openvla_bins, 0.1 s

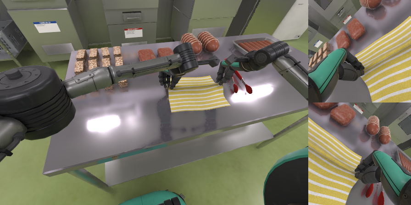R 297 -95 590, -4 64 77, -15 -76 63, 0, tips 14 40 125, 20 52 126, 4 51 125, -13 47 122, -27 49 110. L 76 -74 565, -4 64 77, 15 77 -63, 0, tips 14 -40 125, 20 -52 126, 5 -52 125, -13 -47 122, -28 -49 110. Camera 427, 4 -64 -76

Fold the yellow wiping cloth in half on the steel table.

126 114 121 131 127 129 0 128 128 127 128 128 128 128 128 128 128 128 128 128 128 128 126 114 120 131 128 128 0 128 128 128 128 128 128 128 128 128 128 128 128 128 128 128
